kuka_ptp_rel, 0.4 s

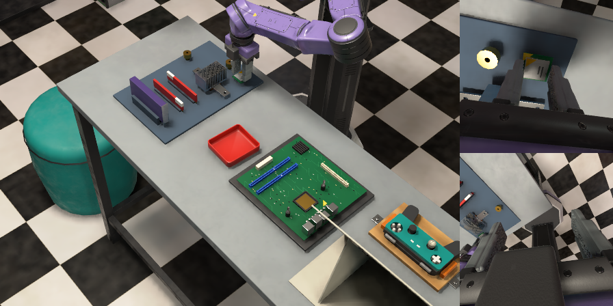R joints 146 -5 31 68 16 -97 60, 544 -41 333, 0 0 -100, 0 -100 0, 94. L joints 89 81 70 139 -79 -91 113, 328 263 39, 0 0 -100, -44 90 0, 36. Torso joints 780. Base. Camera 733 1596 1325, -17 -62 -76, -96 27 0

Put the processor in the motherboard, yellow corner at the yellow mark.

R: PTP_REL {A1 -0.03, A2 -0.02, A3 0.00, A4 -0.05, A5 0.01, A6 -0.03, A7 0.01}
L: PTP_REL {A1 -0.31, A2 -0.31, A3 -0.43, A4 -0.27, A5 -0.82, A6 0.65, A7 -0.06}
